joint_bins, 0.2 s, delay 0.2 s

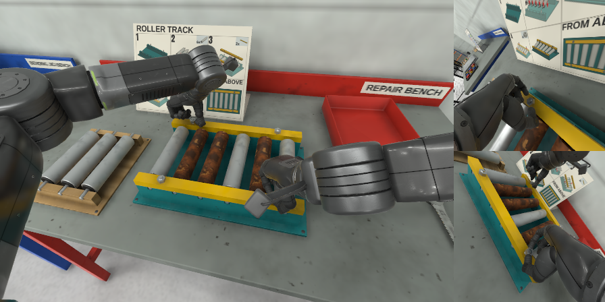R joints 127 28 -113 129 -117 57 -97, 416 -16 72, 1 -1 -100, 87 50 1, 5, tips 17 32 107, 19 59 108, 7 45 62, -10 43 56, -22 41 51. L joints 109 28 -102 78 65 -96 107, 636 234 73, 0 0 -100, -51 -86 0, 17, tips 17 -24 106, 17 -69 108, 6 -43 75, -10 -40 66, -22 -39 60. Torso joints 181. Base. Camera 163 19 457, 69 16 -71, 20 -98 -3

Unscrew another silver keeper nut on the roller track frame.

128 128 128 128 128 128 128 0 128 128 128 128 128 128 128 128 128 128 128 128 128 128 128 128 128 128 128 128 128 128 44 128 128 128 128 128 128 128 128 128 128 128 128 128 128 128 128 128 128 128
